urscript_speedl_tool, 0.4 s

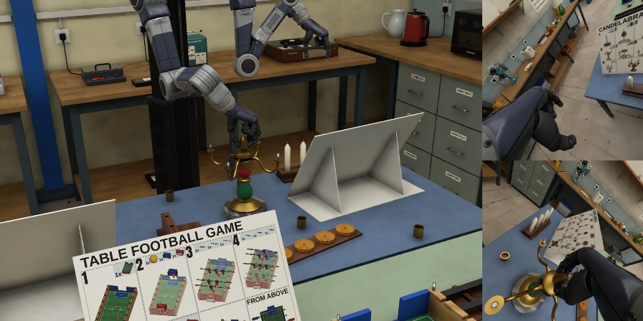R -10 576 1505, 0 100 0, 92 0 38, 20, tips 15 28 124, 24 63 125, 6 63 126, -10 43 56, -22 42 51. L 282 444 2090, 0 100 0, -96 0 29, 43, tips 15 -7 124, 15 -87 126, 6 -44 74, -10 -40 66, -21 -39 60. Base. Camera 811, -1 39 92, 100 3 0

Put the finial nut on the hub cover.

speedl(in_tool([0.001, 0.001, 0.003, 0.00, 0.00, 0.00]), a=5) # right
rq_move(241) # right
set_thumb([0.000, 0.000, 0.000]) # right
set_index([0.000, 0.000, 0.000]) # right
set_middle([0.000, 0.000, 0.000]) # right
set_ring([0.000, 0.000, 0.000]) # right
set_little([0.000, 0.000, 0.000]) # right
speedl(in_tool([0.000, 0.000, 0.000, 0.00, 0.00, 0.00]), a=5) # left
rq_move(141) # left
set_thumb([0.000, 0.000, 0.000]) # left
set_index([0.000, 0.000, 0.000]) # left
set_middle([0.000, 0.000, 0.000]) # left
set_ring([0.000, 0.000, 0.000]) # left
set_little([0.000, 0.000, 0.000]) # left
set_base([0.000, 0.000, 0.000])
